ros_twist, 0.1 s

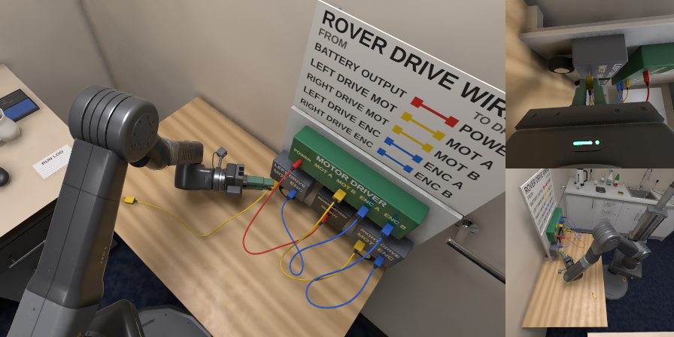R 254 -570 110, -54 -84 0, 0 0 100, 12. Camera -67 -296 843, 45 -30 -84, -47 -88 6

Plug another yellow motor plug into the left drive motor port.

twist: {linear: {x: 0.009, y: -0.021, z: 0.001}, angular: {x: 0.00, y: 0.00, z: 0.00}}
gripper: {position: 0.000}
